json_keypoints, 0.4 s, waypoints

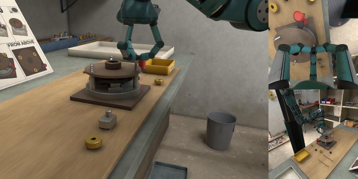R 366 231 114, 0 0 -100, -90 44 0, 16, tips 0 -16 135, 14 8 136, -14 8 135. Base. Camera 21 681 237, 58 -74 -34, -78 -62 2
{"arm": {"points": [366.7, 231.0, 234.2, 382.4, 223.1, 114.1, 350.3, 238.8, 114.2], "thumb": [0.0, -16.0, 135.3], "index": [14.2, 8.2, 135.6], "middle": [-13.9, 8.0, 135.5]}, "base": [0.0, 0.0, 0.000]}

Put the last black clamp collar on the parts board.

{"arm": {"points": [474.2, 118.4, 244.8, 480.9, 110.2, 124.8, 466.5, 125.4, 124.8], "thumb": [0.0, -12.2, 132.9], "index": [7.0, 3.7, 131.3], "middle": [-6.7, 4.5, 131.1]}}
